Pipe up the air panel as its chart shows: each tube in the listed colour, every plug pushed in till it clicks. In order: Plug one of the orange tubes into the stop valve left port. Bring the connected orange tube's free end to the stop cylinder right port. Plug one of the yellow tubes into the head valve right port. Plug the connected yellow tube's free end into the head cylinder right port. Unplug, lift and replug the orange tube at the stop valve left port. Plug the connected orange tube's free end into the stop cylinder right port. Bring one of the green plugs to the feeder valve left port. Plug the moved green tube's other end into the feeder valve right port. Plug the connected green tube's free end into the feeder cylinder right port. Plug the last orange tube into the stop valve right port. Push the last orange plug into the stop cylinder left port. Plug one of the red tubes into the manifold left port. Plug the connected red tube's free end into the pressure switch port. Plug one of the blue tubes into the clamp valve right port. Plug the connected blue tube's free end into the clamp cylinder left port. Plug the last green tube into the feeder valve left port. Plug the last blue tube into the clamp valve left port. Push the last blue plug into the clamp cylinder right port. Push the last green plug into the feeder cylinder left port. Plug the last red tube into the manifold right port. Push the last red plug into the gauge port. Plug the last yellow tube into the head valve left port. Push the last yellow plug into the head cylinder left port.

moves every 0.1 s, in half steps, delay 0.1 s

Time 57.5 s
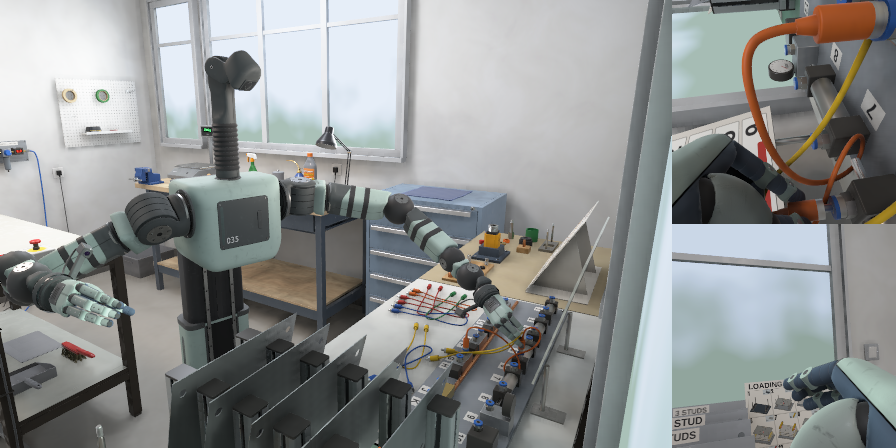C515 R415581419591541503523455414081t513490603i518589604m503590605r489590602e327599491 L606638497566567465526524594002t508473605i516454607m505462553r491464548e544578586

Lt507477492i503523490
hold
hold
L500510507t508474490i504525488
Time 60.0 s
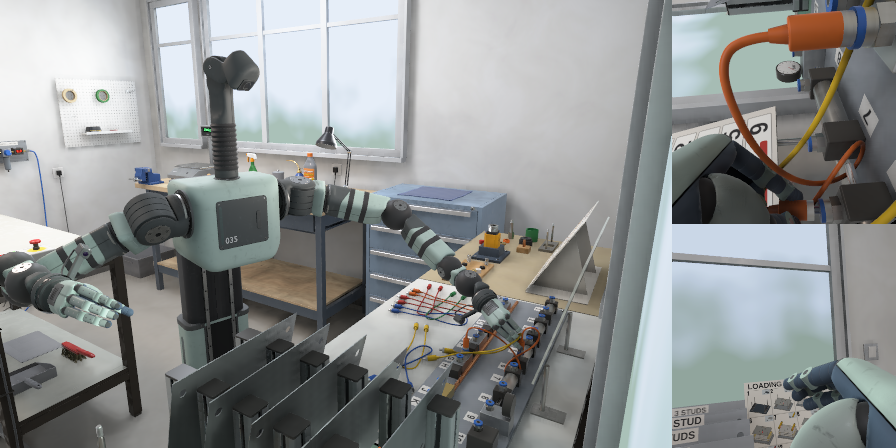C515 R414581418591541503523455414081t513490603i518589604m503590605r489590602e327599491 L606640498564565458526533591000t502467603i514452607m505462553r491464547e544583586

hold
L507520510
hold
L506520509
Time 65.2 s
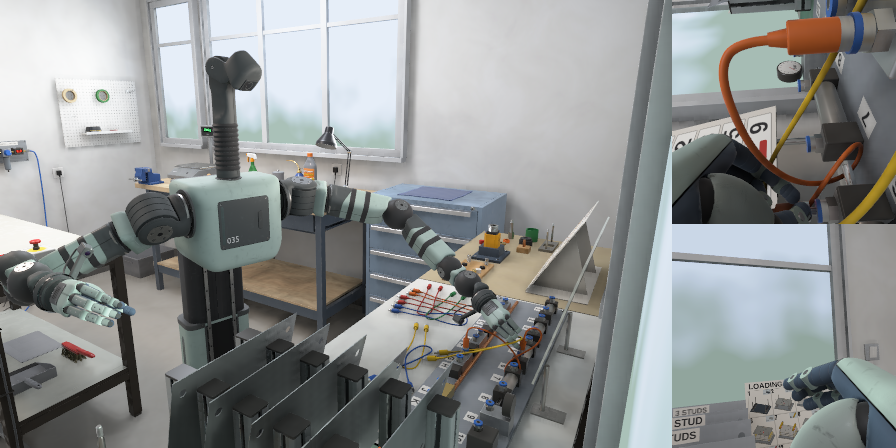C515 R415581419591541503523455414081t513490603i518589604m503590605r489590602e327599491 L606641499563565458525534591000t514467602i514452602m505463560r492466553e544583587

Lt499503501i499495502r500500498
Lt499506502i499492503m500500497r500500498
Li499493502m500500499r500499499
Lm500500502r500500501
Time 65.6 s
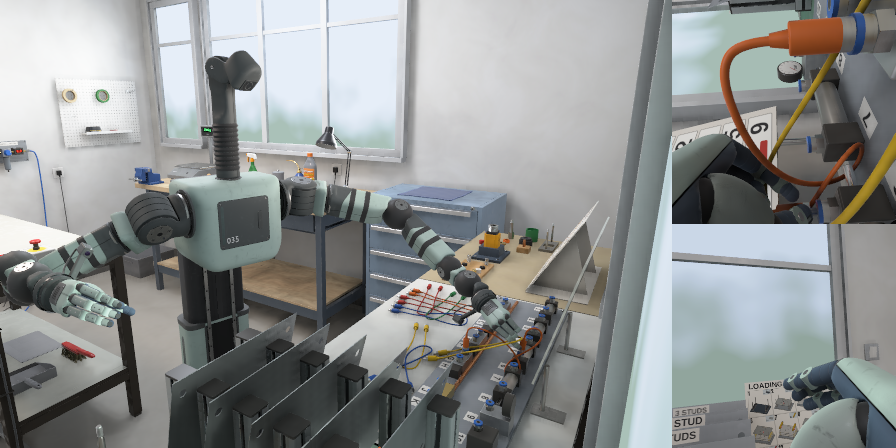C515 R415581418591541503523455414081t513490603i518589604m503590605r489590602e327599491 L606641498563565458525534591003t514470604i513447605m505463556r492466551e544583587

Lt499502501m500500503r500500502
L503494500m500500504r500500503
L507488498
L511484496
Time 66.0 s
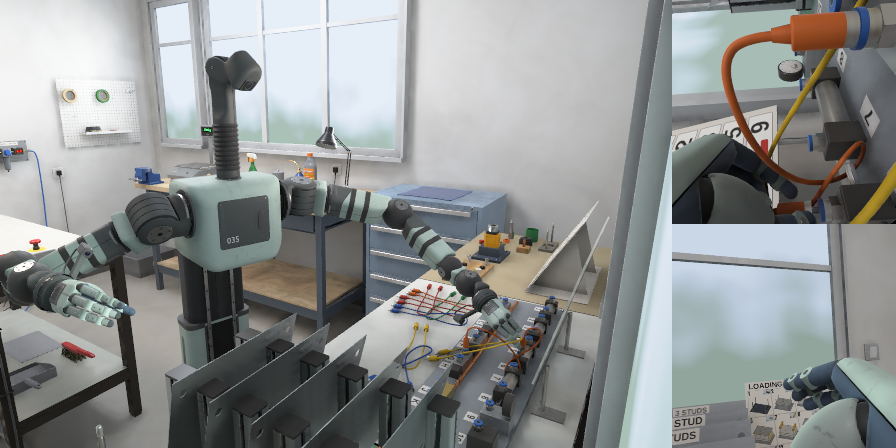C515 R415581419591541503523455414081t513490603i518589604m503590605r489590602e327599491 L606640498563565458525534591006t513473605i513446605m506464560r492466553e544583587

L508486496
L504490498
hold
hold
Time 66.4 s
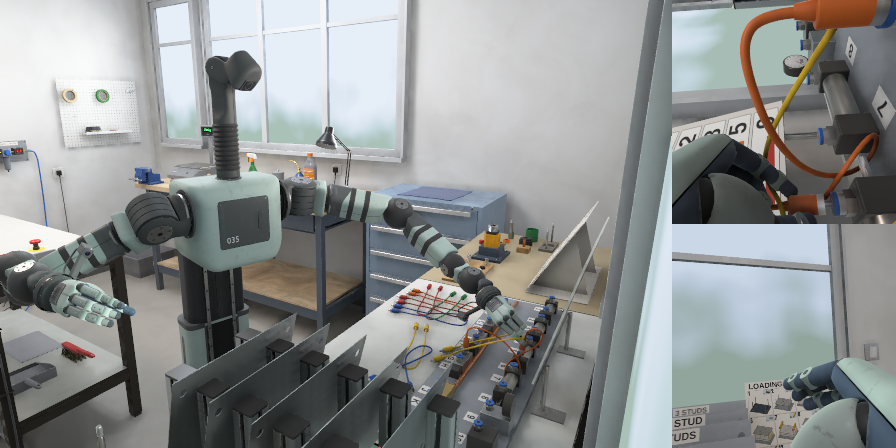C515 R415581418591541503523455414081t513490603i518589604m503590605r489590602e327599491 L608638498563565458525534591006t513474605i513446605m506463561r491466554e544582586

hold
hold
hold
Lt500496499i500503500
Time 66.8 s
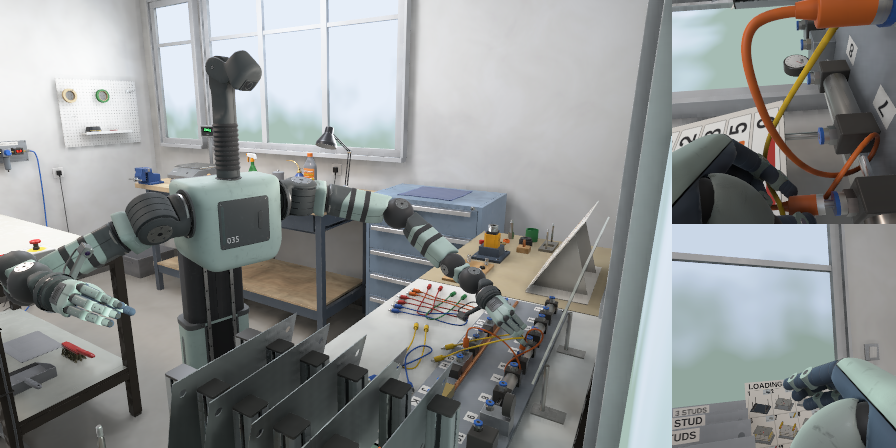C515 R415581419591541503523455414081t513490603i518589604m503590605r489590602e327599491 L608638498563565458525534591006t513473605i513445605m506463561r491466554e544582586

Lt500494498i500505499m500500499r500500499
Lm500500497r500500498
Lt501494498i501505499
Lm500500497r500500498
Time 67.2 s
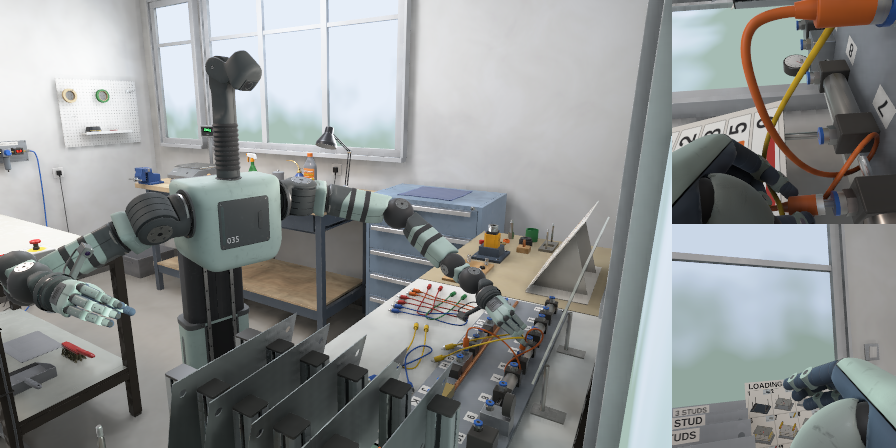C515 R415581419591541503523455414081t513490603i518589604m503590605r489590602e327599491 L608638498563565458525534591004t512472604i513447605m506463558r492466552e544582586

Lm500500498r500500498
Li500504499m500500498
Lr500499498
hold
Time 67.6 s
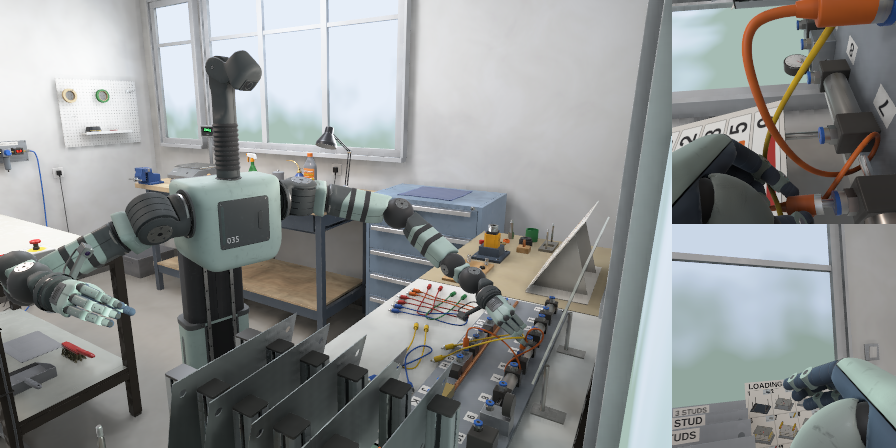C515 R415581419591541503523455414081t513490603i518589604m503590605r489590602e327599491 L608638498563565458525534591004t512472604i513447605m506463556r492466550e544582586

hold
L498502503497500500500t502493498i501506498
L496506505t502489497i502510497m500499499
L496508505497500500500t502486496i502513496m500499498r500500499
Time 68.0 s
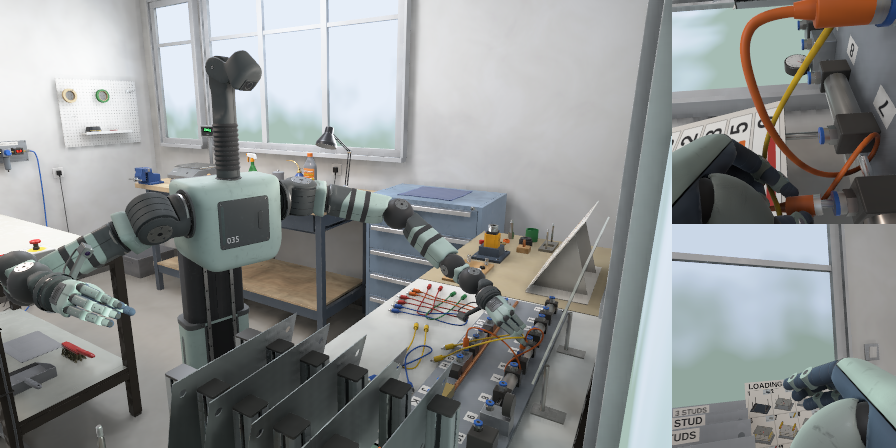C515 R415581419591541503523455414081t513490603i518589604m503590605r489590602e327599491 L608638498563565458525535590003t511471604i513448605m506463556r491465549e544582586

L496506505496500502500t503483494i502515494r500499498
L496506505t505481493i503518493m500500498
Lt506479491i504521491
Lt506476489i504523489
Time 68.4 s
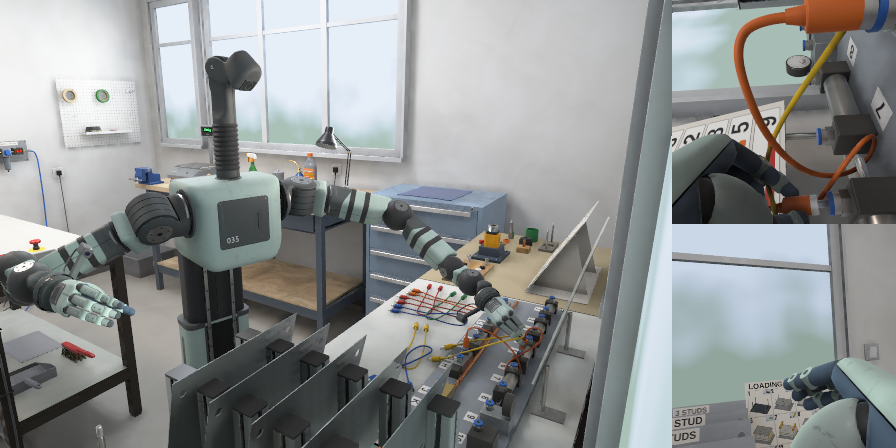C515 R415581419591541503523455414081t513490603i518589604m503590605r489590602e327599491 L608639498563564456524537590001t510469603i514448605m506462553r491464547e544583586

Lt506474487i504526487
hold
Lt507475488
hold
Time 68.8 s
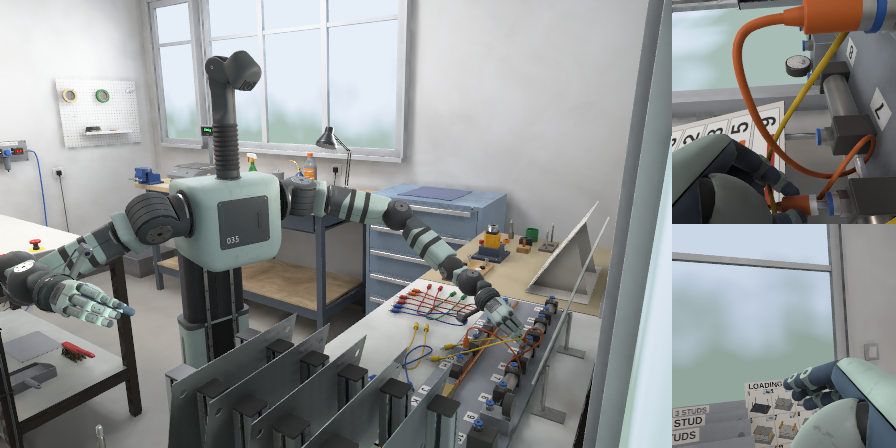C515 R415581418591541503523455414081t513490603i518589604m503590605r489590602e327599491 L608639498563564456524537590000t509468603i514448605m506463553r491464547e544583586

L498506503499500502500
L498510506497500500500
L497512508496500502500
L497514508496500502500
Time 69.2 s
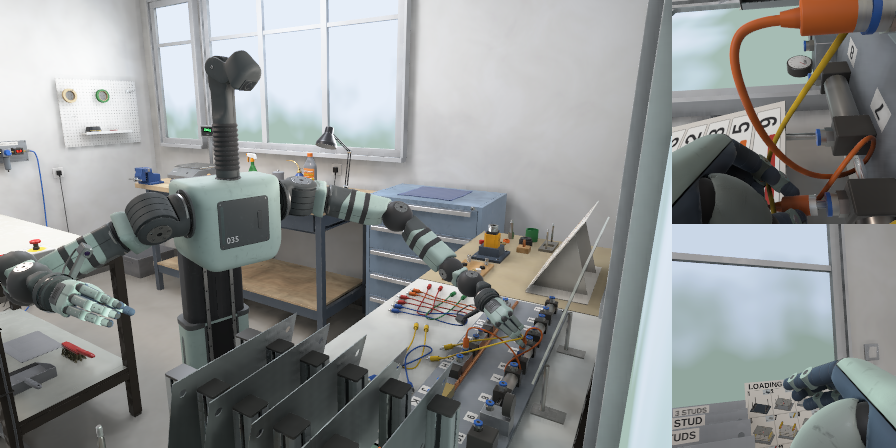C515 R415581419591541503523455414081t513490603i518589604m503590605r489590602e327599491 L607639498563563455524539589000t508468603i514448605m506463553r491464547e543584586

hold
hold
L499510504
hold
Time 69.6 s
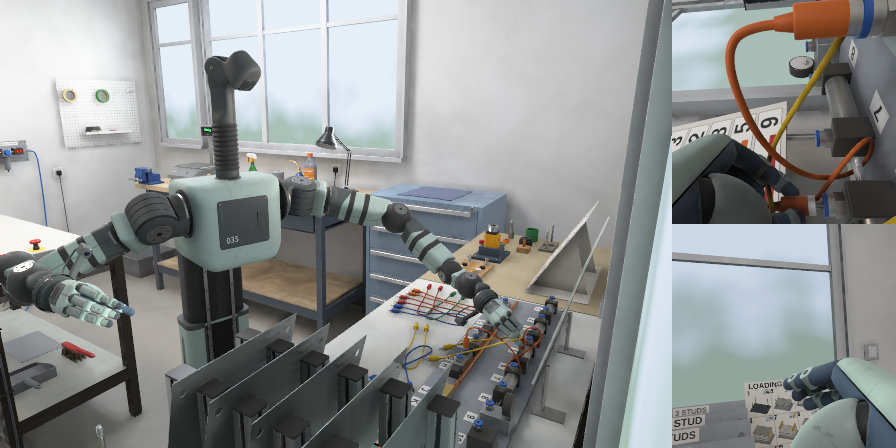C515 R415581418591541503523455414081t513490603i518589604m503590605r489590602e327599491 L607640499563562454524541588000t508467603i514448605m506463553r491464547e543585586

hold
hold
L499512504500500503500
L499514504t508478490i504524489
Lt507480491i503522490
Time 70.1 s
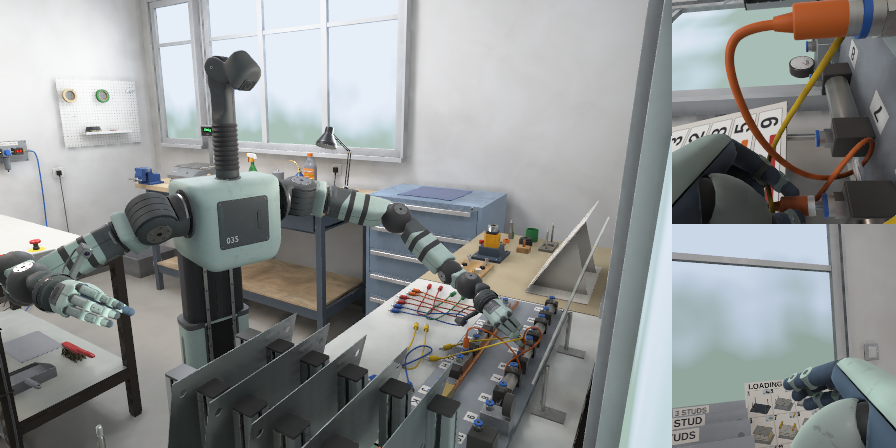C515 R415581418591541503523455414081t513490603i518589604m503590605r489590602e327599491 L607640499563562453524541588000t507467603i514448605m506463553r491464547e543586586

L499514504502500501500t508481492i504521491
Lt508482493i503521492
Lt509483494i503520492
Lt509483494
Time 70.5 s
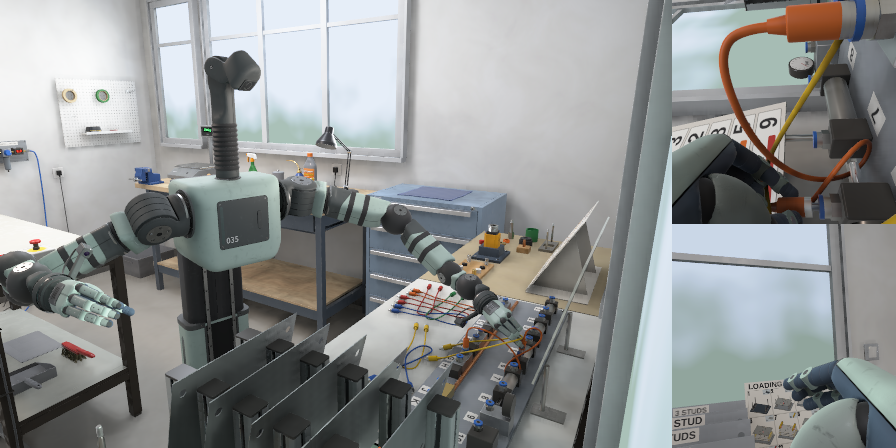C515 R415581418591541503523455414081t513490603i518589604m503590605r489590602e327599491 L607640499563562453524542588000t505466602i513448605m506463553r491464547e543586586

hold
hold
hold
hold
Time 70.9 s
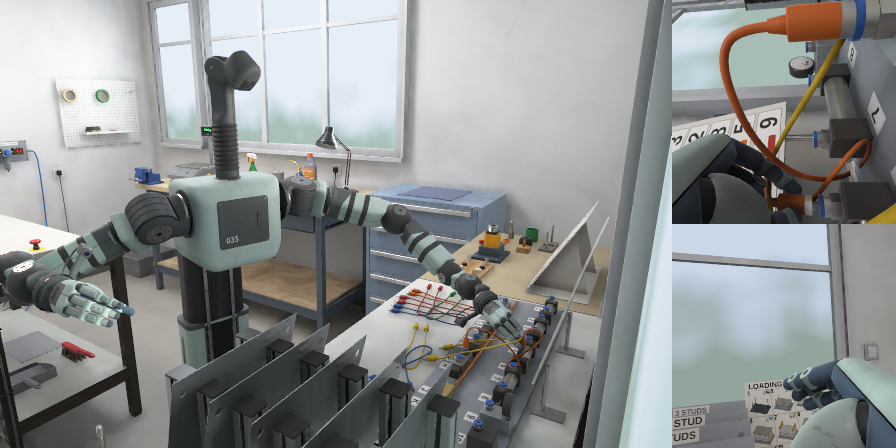C515 R415581419591541503523455414081t513490603i518589604m503590605r489590602e327599491 L607640499563562453524542588000t506465602i517448605m506463553r491464547e543586586

hold
hold
L498502503t508486494
L498496503t508492497i499515494m500500502r500501501
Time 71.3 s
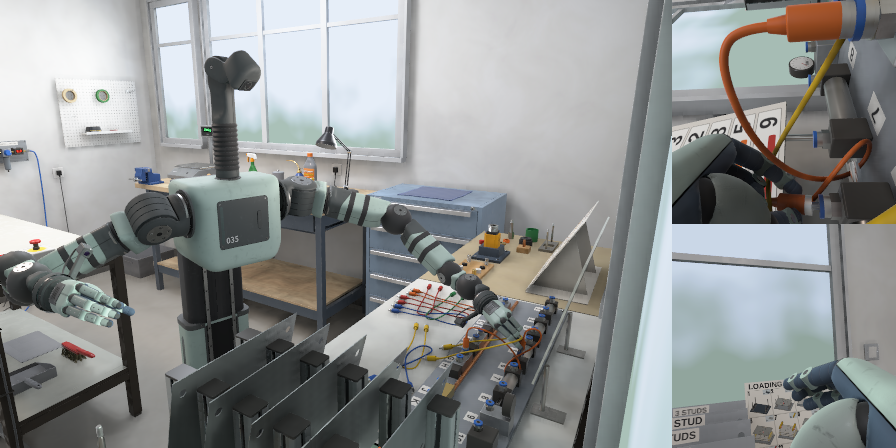C515 R415581419591541503523455414081t513490603i518589604m503590605r489590602e327599491 L607640499563562453524542588000t506465602i517448605m506463553r491464547e543586586

L499496502t507503501i498505498m500500505r500501504
Lt506511502i497497500r500503506
Lt507510501i498495500m500500505r500502507
Lt506509501i498494501m499500505
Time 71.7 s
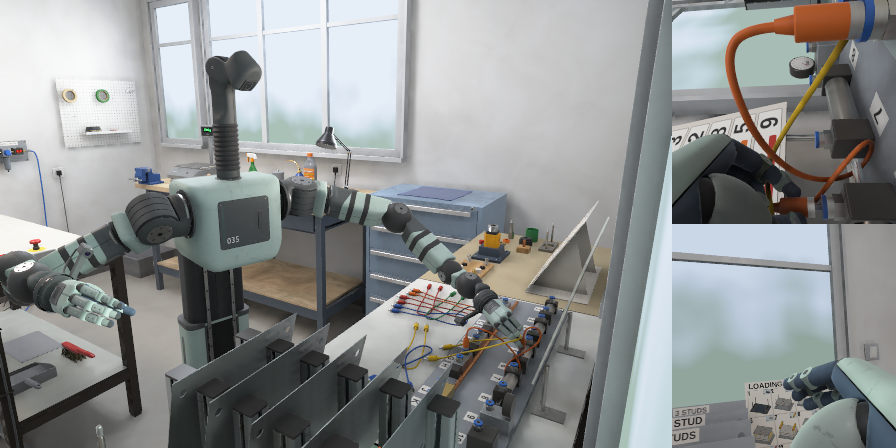C515 R415581418591541503523455414081t513490603i518589604m503590605r489590602e327599491 L607640499562563454524541588005t510473604i514447605m506463558r492466552e543585587

Lt503507500i498495500
hold
Lt500504500i498498500m500500501
hold
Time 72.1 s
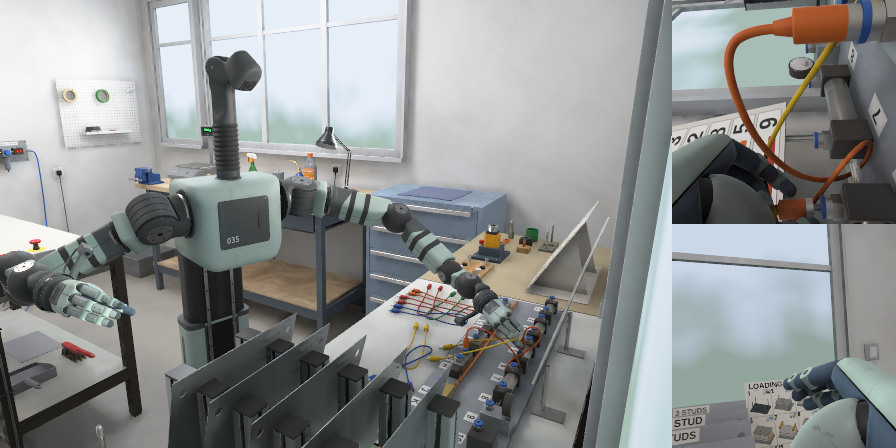C515 R415581418591541503523455414081t513490603i518589604m503590605r489590602e327599491 L607640499562563454524541588013t515479604i513443605m505463562r492467556e543585587

Lt499495499i501504499
Lt499487497i502512497m500500498r500500498
L502494501t500480494i503518494m500500497
L504490498r500500497
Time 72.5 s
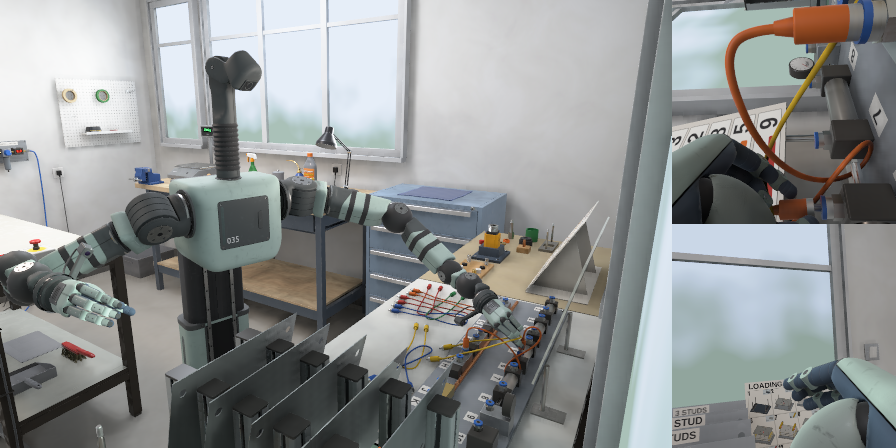C515 R415581419591541503523455414081t513490603i518589604m503590605r489590602e327599491 L607640499562563454524541588007t514475603i513447604m505463562r492467555e543585587

L505486496t500494499i501505499m500500497e498504499
L505486496t500500501i500499501r500500498e498502499
L503490500t499502501i499496501m500500497r500500498
Lt499510503i498489503m500500502r500500503
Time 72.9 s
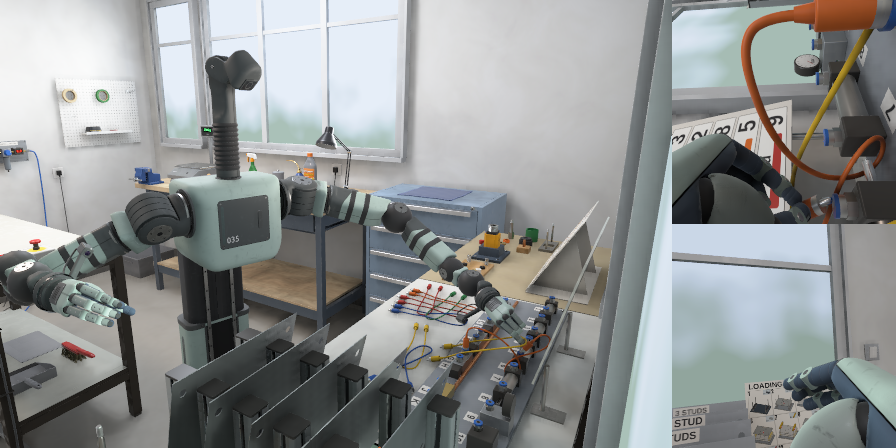C515 R415581419591541503523455414081t513490603i518589604m503590605r489590602e327599491 L608638498562563454524541588000t514467602i514455603m505463558r492466552e543585587

Lt499510502i498490502m500500503
Lt499509502i499490502
L500498503t499508501i499492501m500500502
Li499494501m500500502
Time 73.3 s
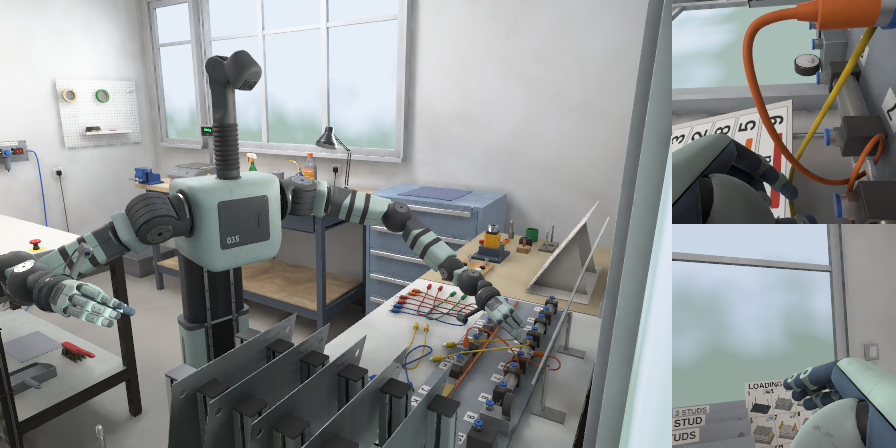C515 R415581418591541503523455414081t513490603i518589604m503590605r489590602e327599491 L608638498562563454524541588009t513476604i513445605m505463560r492467555e543585587

hold
hold
Li500499500
Lt500501500
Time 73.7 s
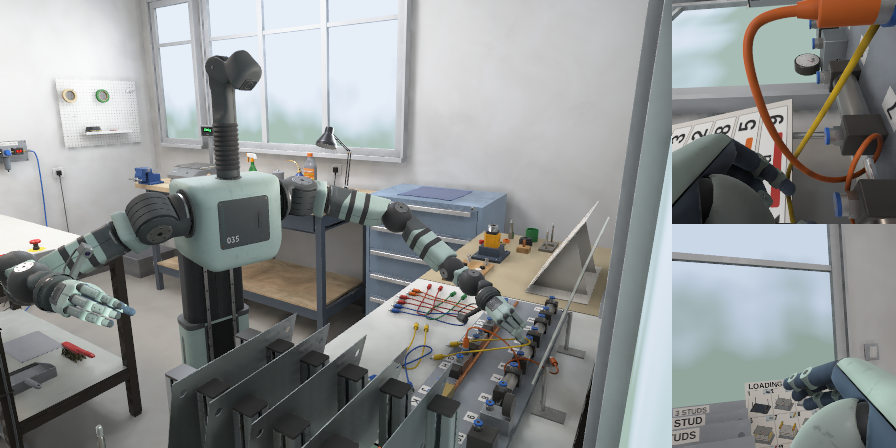C515 R415581418591541503523455414081t513490603i518589604m503590605r489590602e327599491 L608638498562563454524541588015t512480605i512441606m505463562r492466555e543585587

Lt500496500i500505500
Lt500494500i500506500
Li500507500
Lt500494500i501507500
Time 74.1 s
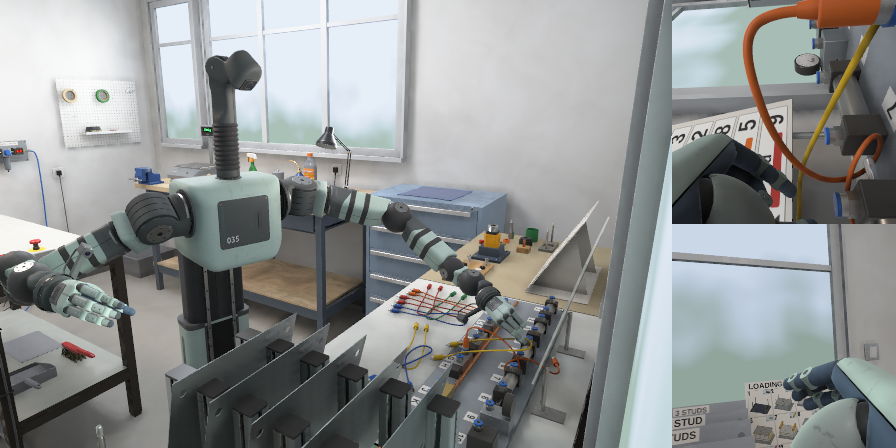C515 R415581418591541503523455414081t513490603i518589604m503590605r489590602e327599491 L608638498562563454524541588011t513477605i512445606m505463562r492466555e543585587

Lt500495500i501507500
Lt500495500i501507500
Lt500495500i501507499
Lt500494499i501507498
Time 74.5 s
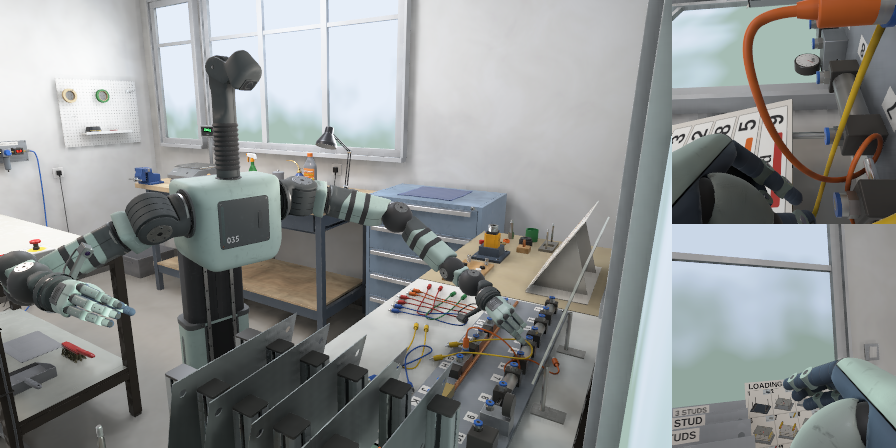C515 R415581418591541503523455414081t513490603i518589604m503590605r489590602e327599491 L608638498562563454524541588001t513471605i513453606m505463562r492466555e543585587

Lt500494500i501507498
Lt500495500i501504499
Lt500494500
Lt500492499
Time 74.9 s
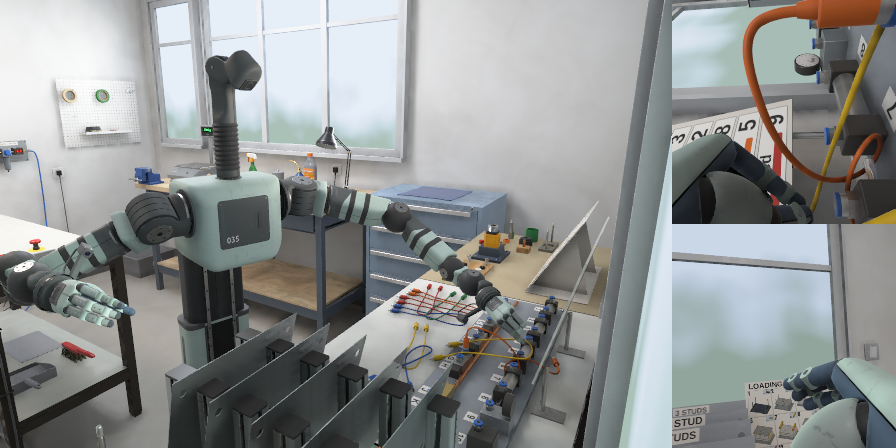C515 R415581418591541503523455414081t513490603i518589604m503590605r489590602e327599491 L608638498562563454524541588000t513467605i514458605m505463562r492466555e543585587

Lt500491497i500506498
Lt501486495i502512495m500500498r500500498
Lt502482493i503516493m500500497
Lt502483494r500500497
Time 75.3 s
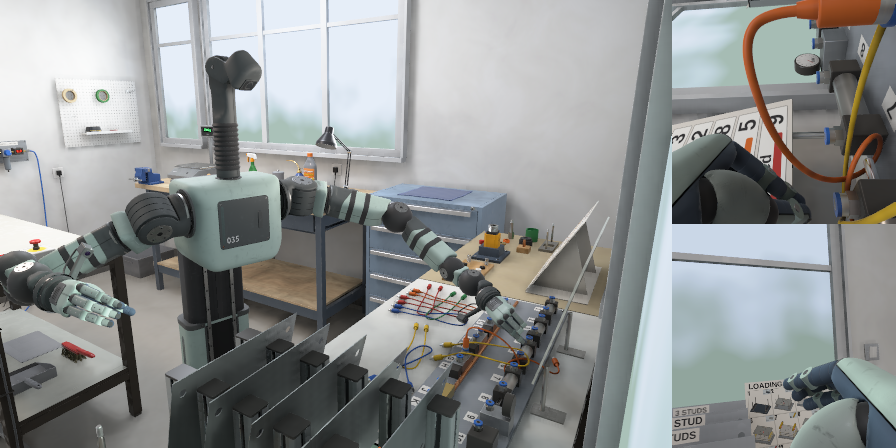C515 R415581418591541503523455414081t513490603i518589604m503590605r489590602e327599491 L608638498562563454524541588000t512465605i515458605m505463561r492466555e543585587

Lt501496499i497503499m500500497
Lt502498499i500501500m500500499r500499498
Lm500501501r500499500
Lt502498498i501501499r500500501
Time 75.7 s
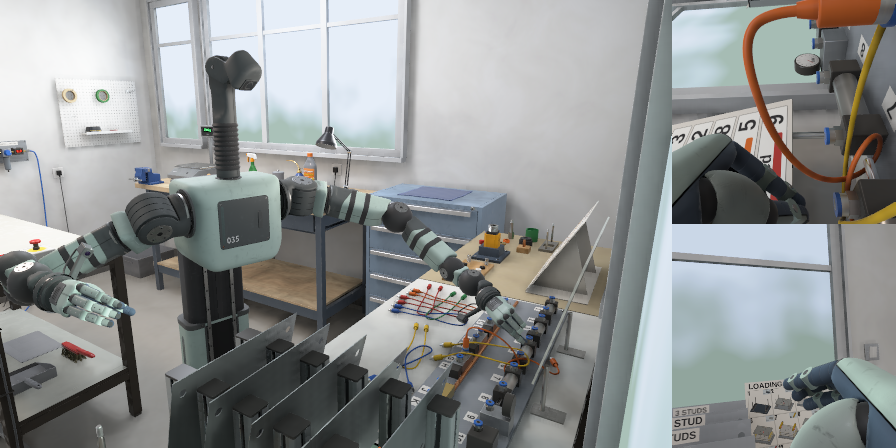C515 R415581418591541503523455414081t513490603i518589604m503590605r489590602e327599491 L608638498562563454524541588000t511465605i514457605m505463558r492466552e543585587

Lt501502499i500497500m500500502r500500502
Lt501508499i499489501m500500502r500500503
Lt501511499i498483501m500500503r500500503
Li499487500
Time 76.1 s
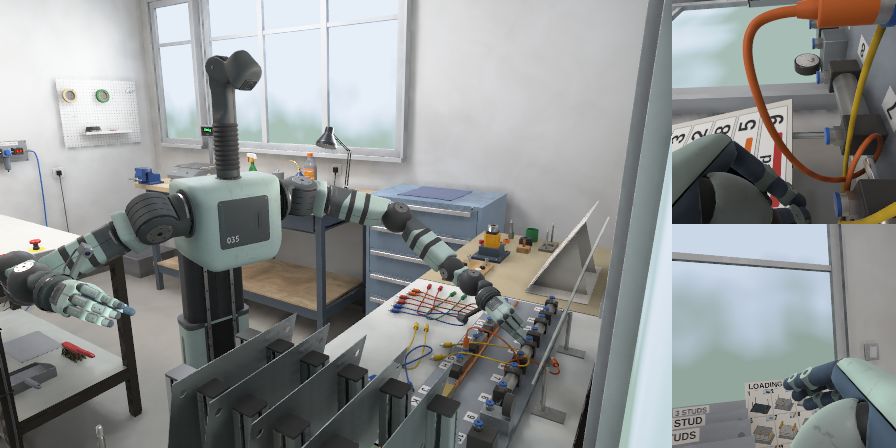C515 R415581418591541503523455414081t513490603i518589604m503590605r489590602e327599491 L608638498562563454524541588000t511469604i515457606m505463560r492466554e543585587

Li499493498
Lt500502500
Li499499500
hold
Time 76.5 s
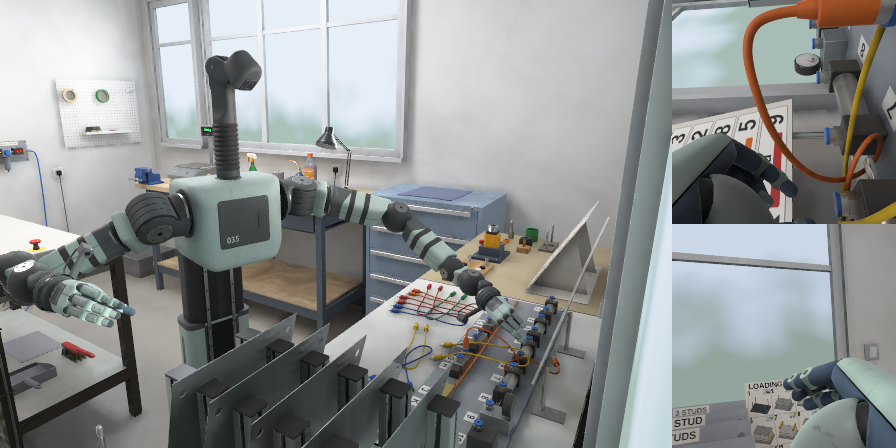C515 R415581418591541503523455414081t513490603i518589604m503590605r489590602e327599491 L608638498562563454524541588011t512478604i513444605m505464563r492466556e543585587

hold
hold
L502498501
L504498501
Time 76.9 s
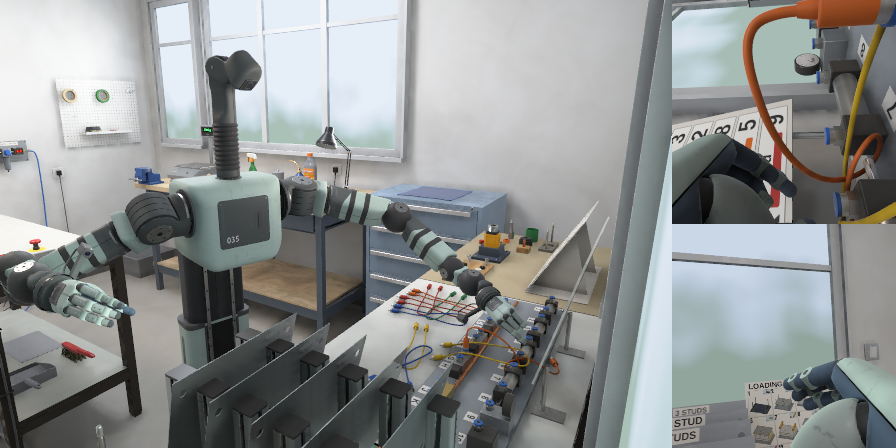C515 R415581418591541503523455414081t513490603i518589604m503590605r489590602e327599491 L608638498562563454524541588011t512478604i513443606m505464563r492466556e543585587

hold
hold
hold
Lt501499501
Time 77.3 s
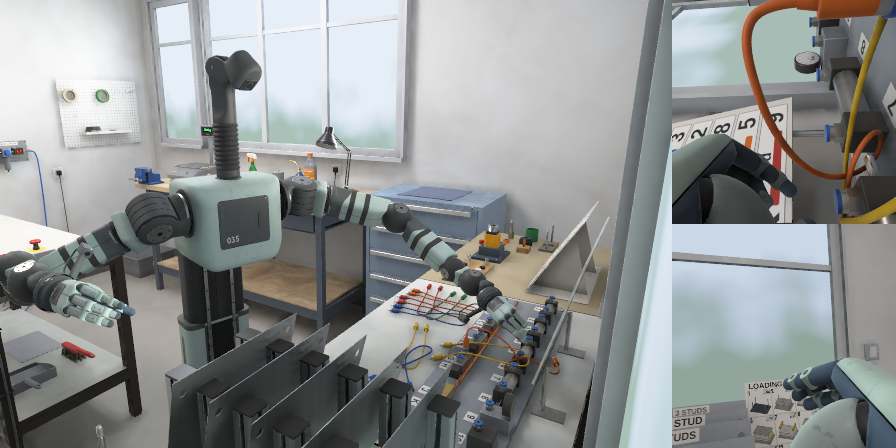C515 R415581418591541503523455414081t513490603i518589604m503590605r489590602e327599491 L609637498562563454524541588011t512478604i513443606m505464563r492466556e543585586

hold
hold
Lt500498500i500503500
Lt500495500i501506500
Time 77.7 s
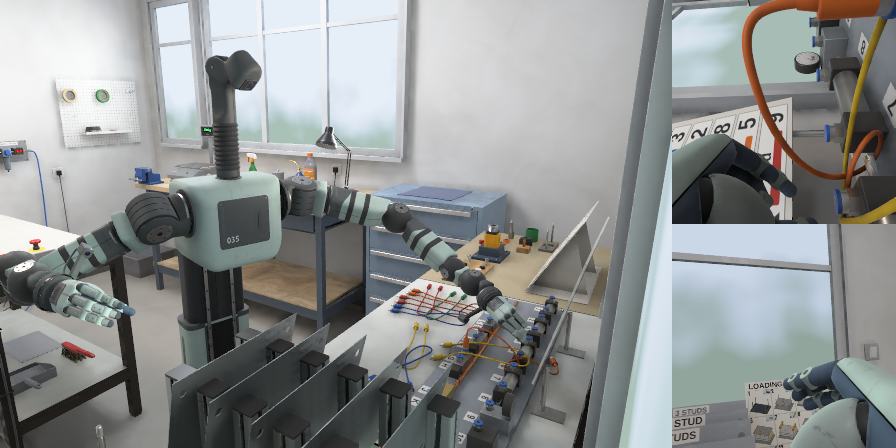C515 R415581419591541503523455414081t513490603i518589604m503590605r489590602e327599491 L609637498562563454524541588011t513477605i513443606m505464563r492466556e543585586

Lt500494500
Lt500494500i501506500
Lt500494500i500506500
Lt500494500i500506500
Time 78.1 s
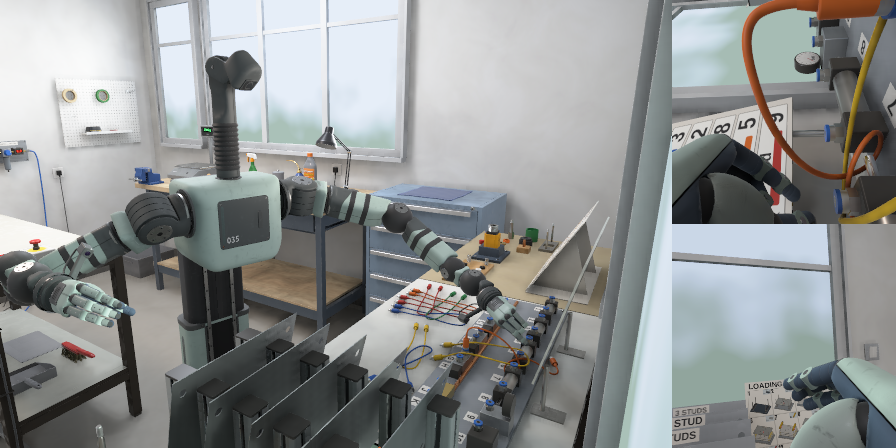C515 R415581418591541503523455414081t513490603i518589604m503590605r489590602e327599491 L609637498562563454524541588002t513471605i514449606m505464563r492466556e543585586

Lt500495499i501506499
Lt500497499i501504499
Lt500494498i501507498m500500499r500500499
Lt501490496i502511496m500500497r500500497
Lt501488496i502512495
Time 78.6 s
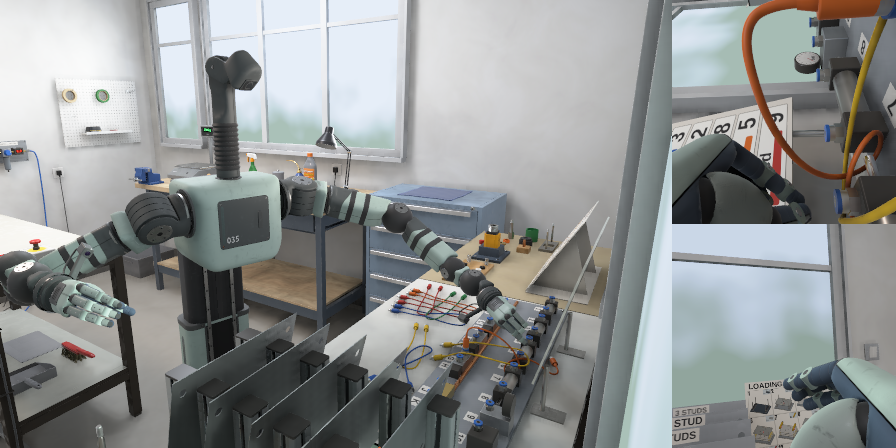C515 R415581418591541503523455414081t513490603i518589604m503590605r489590602e327599491 L609637498562563454524541588000t513466604i514456605m505464562r492466555e543585586

Lt500497499i500504499m500500497
Li499503499m500500497r500500498
Li500503499r500500498
Lt501496499i501504499
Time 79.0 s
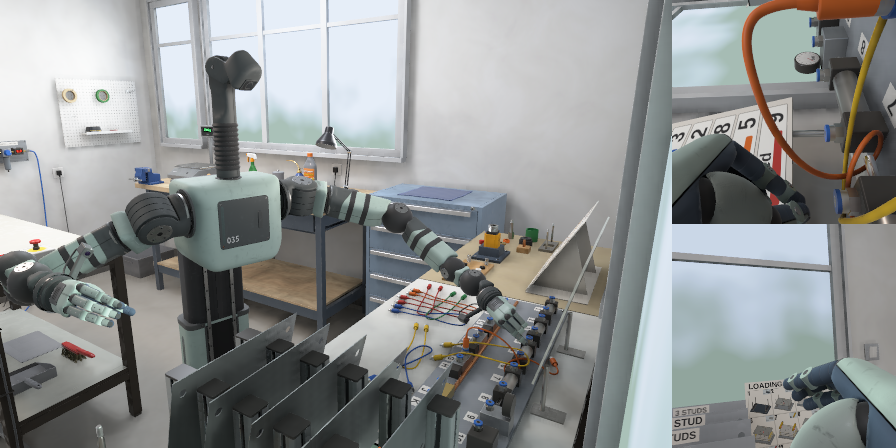C515 R415581418591541503523455414081t513490603i518589604m503590605r489590602e327599491 L609637498562563454524541588000t512465604i514456606m505464559r492466552e543585586

Li501503499r500499499
hold
hold
Lt500501499i499498500m500500501r500500502
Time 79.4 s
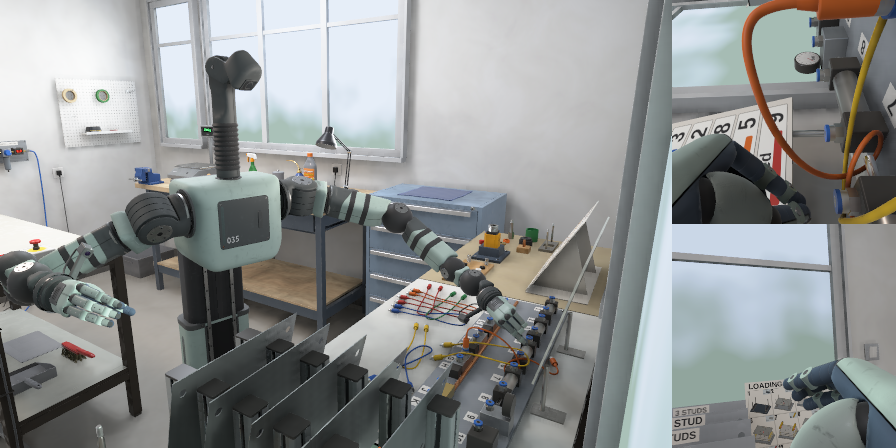C515 R415581418591541503523455414081t513490603i518589604m503590605r489590602e327599491 L609637498562563454524541588000t512466604i515457606m505464557r492465551e543585586

Lt500509500i499491500m500500504r500501504
Lt500512500i498487500m500500505r500501504
Li499489500r500501503
hold
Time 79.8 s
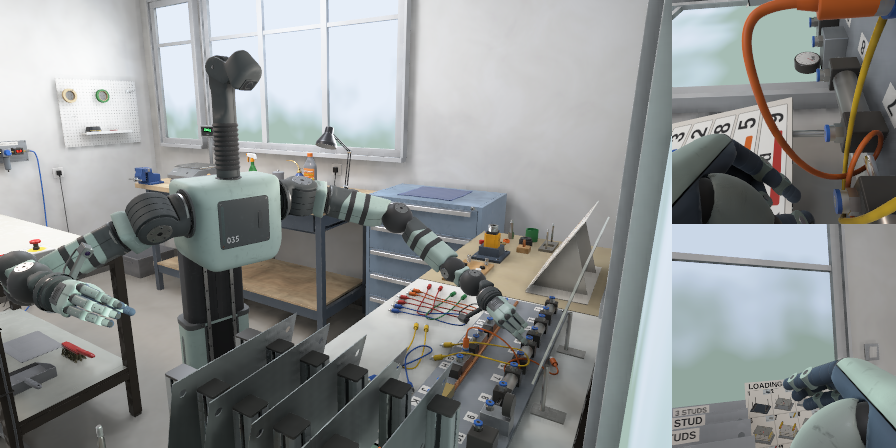C515 R415581418591541503523455414081t513490603i518589604m503590605r489590602e327599491 L609637498562563454524541588006t512474604i513447606m505464561r492466554e543585586

hold
hold
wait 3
L502498501
L504498501
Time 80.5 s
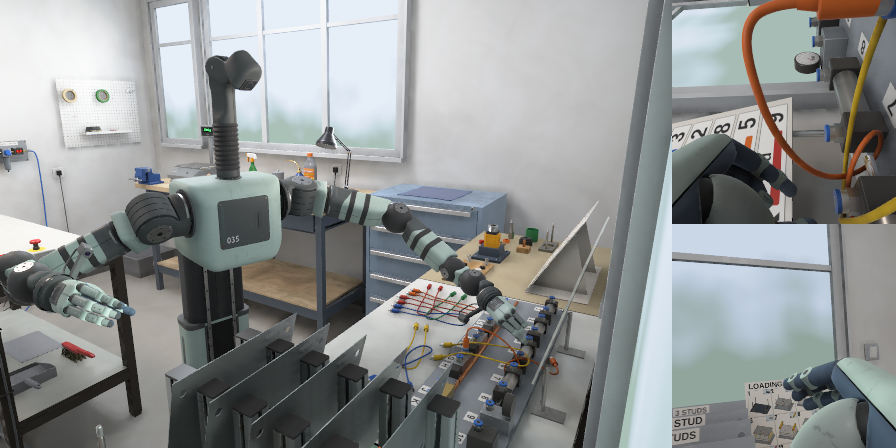C515 R415581418591541503523455414081t513490603i518589604m503590605r489590602e327599491 L609637498562563454524541588011t512477604i513444606m505464562r492466555e543585586

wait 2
Lt500499500
Lt500496500i500504500
Lt500495500
Li500505500
